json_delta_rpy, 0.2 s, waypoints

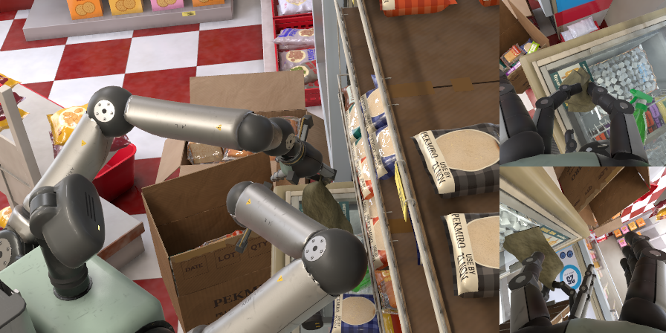R 529 2 924, 58 46 -67, -38 88 28, 122, tips 0 -71 145, 23 69 147, 0 69 147, -23 69 147. L 655 -47 955, 56 5 -83, 25 -96 11, 3, tips 0 14 146, 23 -105 127, 0 -7 144, -23 -104 128. Camera -379 -1018 2109, 52 60 -61, 69 -71 -11

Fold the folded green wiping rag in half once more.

{"right": {"position": {"x": 0.2, "y": 0.1, "z": -0.1}, "thumb": {"thumb_x": 0.0, "thumb_y": 0.1, "thumb_z": 0.1}, "index": {"index_x": 0.0, "index_y": -0.1, "index_z": 0.1}, "middle": {"middle_x": 0.0, "middle_y": -0.1, "middle_z": 0.1}, "ring": {"ring_x": 0.0, "ring_y": -0.1, "ring_z": 0.1}}, "left": {"position": {"x": -4.3, "y": 3.3, "z": 23.4}, "rotation": {"roll": 4.0, "pitch": -3.1, "yaw": -0.6}, "grip": 0.00, "thumb": {"thumb_x": 0.0, "thumb_y": -4.7, "thumb_z": -1.7}, "index": {"index_x": 0.0, "index_y": -0.5, "index_z": -0.6}, "middle": {"middle_x": 0.0, "middle_y": 6.5, "middle_z": -3.2}, "ring": {"ring_x": 0.0, "ring_y": -0.3, "ring_z": 0.2}}}
